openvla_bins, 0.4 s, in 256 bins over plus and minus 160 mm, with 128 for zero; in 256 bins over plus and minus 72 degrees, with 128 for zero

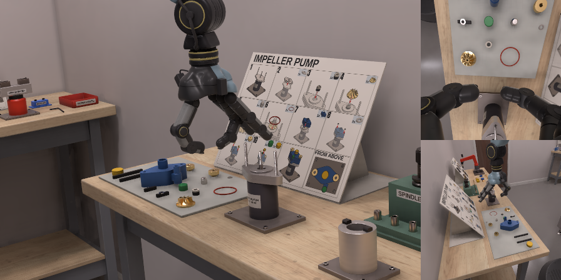R 2 19 1443, 8 97 24, 83 -20 52, 31, tips 0 -30 158, 30 125 157, 0 25 160, -30 123 159. Base. Camera 1334, -8 -97 -24

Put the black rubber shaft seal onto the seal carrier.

109 160 162 128 128 128 48 128 131 127 128 128 128 128 128 128 128 129 127 128 128 128
